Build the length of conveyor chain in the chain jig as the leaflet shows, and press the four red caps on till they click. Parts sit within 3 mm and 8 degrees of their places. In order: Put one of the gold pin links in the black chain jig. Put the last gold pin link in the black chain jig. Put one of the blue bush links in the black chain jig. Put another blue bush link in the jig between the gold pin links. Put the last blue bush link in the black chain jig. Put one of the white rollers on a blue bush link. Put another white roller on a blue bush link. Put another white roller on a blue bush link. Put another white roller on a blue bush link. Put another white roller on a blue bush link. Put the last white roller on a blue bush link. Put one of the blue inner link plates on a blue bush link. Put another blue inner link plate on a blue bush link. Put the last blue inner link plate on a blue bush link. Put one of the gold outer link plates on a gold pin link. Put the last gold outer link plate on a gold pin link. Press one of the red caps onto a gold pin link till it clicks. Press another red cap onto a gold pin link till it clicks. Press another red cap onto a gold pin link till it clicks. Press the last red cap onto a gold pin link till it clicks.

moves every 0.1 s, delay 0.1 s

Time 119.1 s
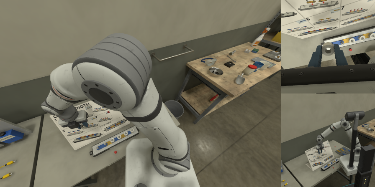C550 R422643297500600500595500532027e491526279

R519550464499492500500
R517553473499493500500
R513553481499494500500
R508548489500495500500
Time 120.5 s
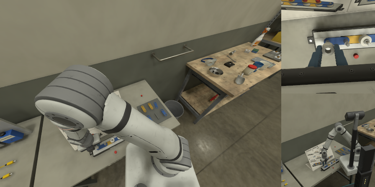C550 R430678284500600500589500546027e473538277

R499503499
R500504499
R500506500
R500506500
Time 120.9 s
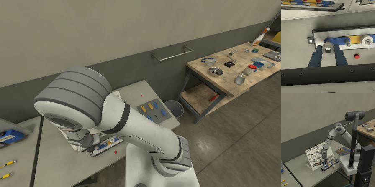C550 R429679283500600500589500546027e472539277

R500506500
R501506500
R501506500
R500506500
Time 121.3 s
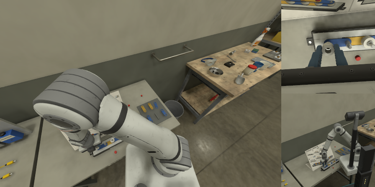C550 R430682284500600500589500546027e470540278

R500505500
R500505500
R500506500
R500506500
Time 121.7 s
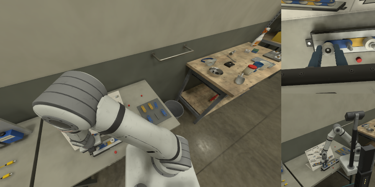C550 R430684284500600500589500546027e469542278

R500506500
R500505500
R500503500
hold
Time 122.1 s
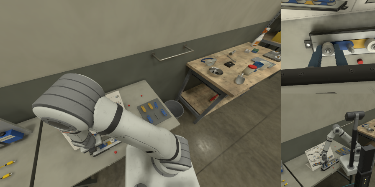C550 R429686284500600500589500546027e467543278

hold
R500500500500500499510
R500500500500500499509
hold
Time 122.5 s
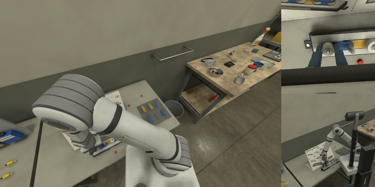C550 R429687284501600500589500546035e467543278

hold
hold
hold
R500493500
R500483500
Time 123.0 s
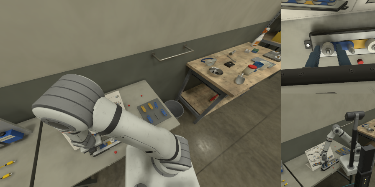C550 R430686283501600500589500546036e468543278

R500466500
R500453500501500501509
R500442500
R500437500
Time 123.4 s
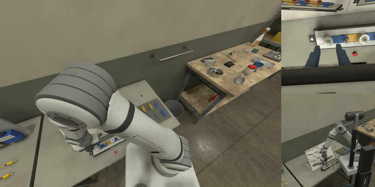C550 R429665283499600501589500546045e480532276

R499435502501500500500
R499435504
R498436509501500500500
R496438514501500500500
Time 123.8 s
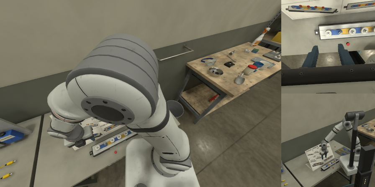C550 R429642285499600502589500546045e499522273

R493446522502500500500
R490455530
R488469539501500500500
R486482546501500501500
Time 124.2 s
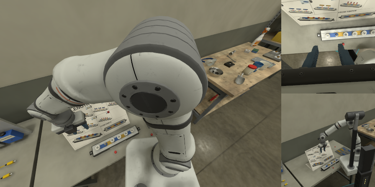C550 R425622299498600503589500546045e506520275

R485493554502500501500
R485498561
R488501565502500500500
R491502566503500501500
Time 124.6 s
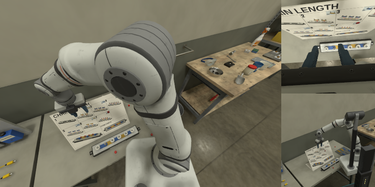C550 R419621323497600505589500546045e499524284

R494502565
R496502565503500501500
R497504565
R496504565503500501500
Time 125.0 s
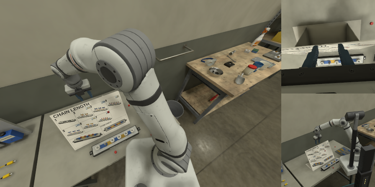C550 R417622350496600508589500546045e492530295

R494503565
R491502564502500501500
R487502562502500501500
R486503558502500501500
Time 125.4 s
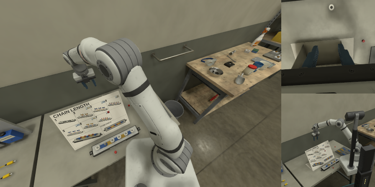C550 R414623372495599509589500546045e485540310

R486508550502500501500
R487516543502501501500
R488529535502500501500
R491542528502500501500
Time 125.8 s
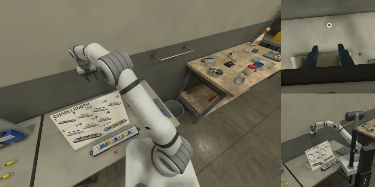C550 R408629391494599511589500546045e478554322

R493553521502500501500
R495559514
R497564508
R499565503501500501500
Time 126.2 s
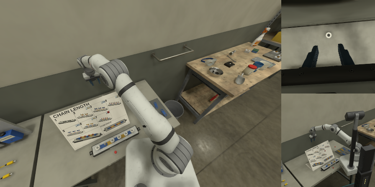C550 R406653398494599513589500546045e473566329

R500563501
R500558500
R500549499
R499539499
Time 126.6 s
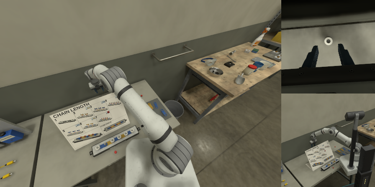C550 R406677398493599513589500546045e470577332

R500525500
R500516500
R500507500
hold
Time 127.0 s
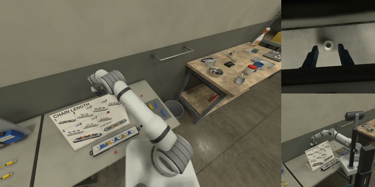C550 R406685398493599513589500546045e468582333

hold
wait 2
R500505500
R501510500501500500491
R501518500
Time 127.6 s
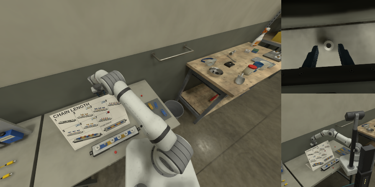C550 R406686398493599514589500546045e468583334

R500521500
R500518500
R500511500
hold
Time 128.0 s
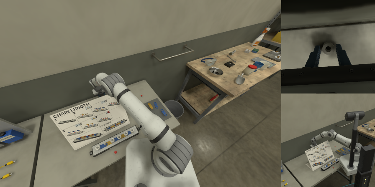C550 R406693398493599514589500546036e467587335

hold
R500500500
R500500500500500500483
hold
hold
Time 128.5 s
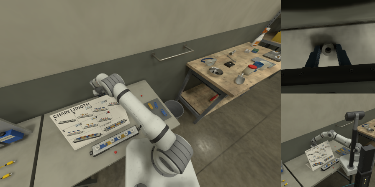C550 R406694398493599514589500546032e467587335

hold
hold
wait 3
R500492500
R501484500
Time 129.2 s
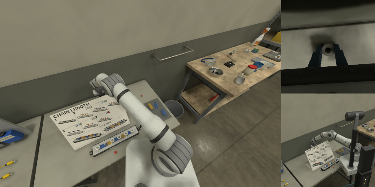C550 R406694398493599514589500546027e467587335

R501474498499500500500
R502467495
R504454492
R506445487
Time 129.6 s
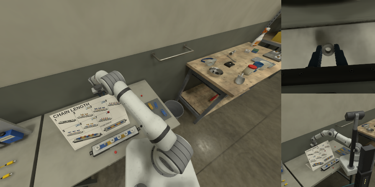C550 R407680396493599514589500546027e470577332

R507439484
R508439483
R508440484
R507443485
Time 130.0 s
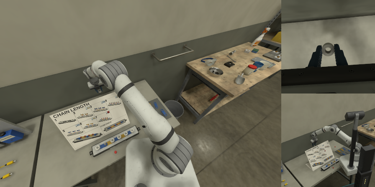C550 R410658391493599514589500546027e476558324

R506452487
R505462490
R504475493
R502484496
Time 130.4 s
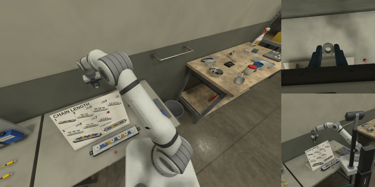C550 R412640386493599514589500546027e481549319

R501493498
hold
hold
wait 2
B497500500
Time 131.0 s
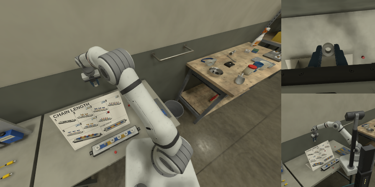C550 R413637385493599513589500546027e481548318

B487500500
B474500500
R500498497501500500500 B462500500
B454500500
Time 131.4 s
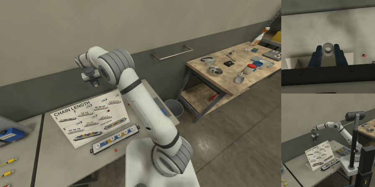C550 R413637385493599513589500546027e481548318

B452500500
B456500501
B463500501
B475500501
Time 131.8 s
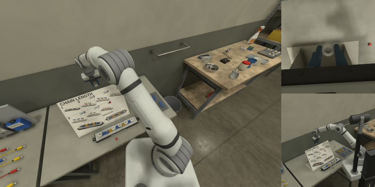C550 R413637385493599514589500546027e481548318

hold
hold
hold
hold
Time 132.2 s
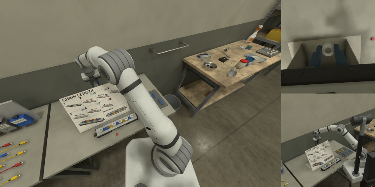C550 R413637385493599514589500546027e481548317

hold
hold
B500500500
hold
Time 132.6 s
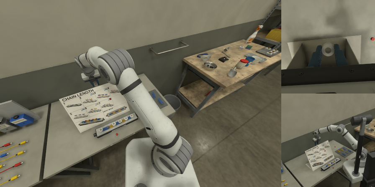C550 R413637385493599514589500546027e481548318

R500499499
R500499500e501503499
Re502506498
Re502508498
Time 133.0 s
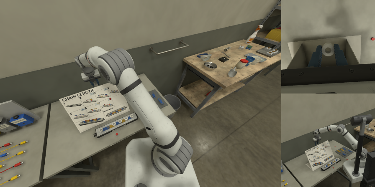C550 R413635385493599514589500546027e481548318

Re502508498
R500499500e502510498
Re503512497
Re503513497
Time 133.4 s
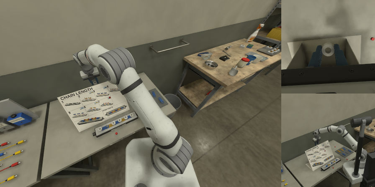C550 R413631385493599514589500546027e482547317

Re503515497
Re503516497
R500499500e503517497
Re503517497
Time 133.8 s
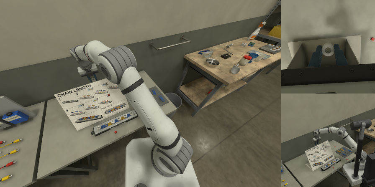C550 R413623385493599514589500546027e484546316

Re503518498
Re502519498
Re502519498
Re502519498
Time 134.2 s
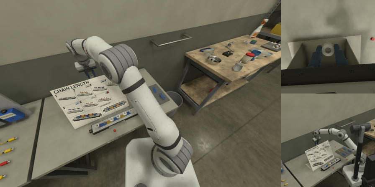C550 R413613385493599514589500546027e484544315

Re501519499
Re501520499
R500500500e501521499
Re501522499
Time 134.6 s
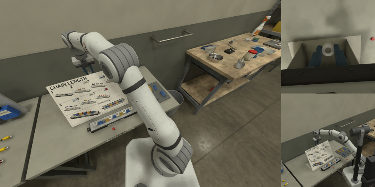C550 R413605385493599514589500546027e485544314

Re500522500
Re500522500
Re499522501
Re499523501
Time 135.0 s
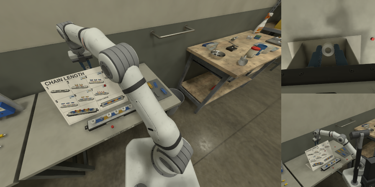C550 R413595385493599514589500546027e485543314

R500501500e499522501
Re499519501
Re499514501
Re499511501
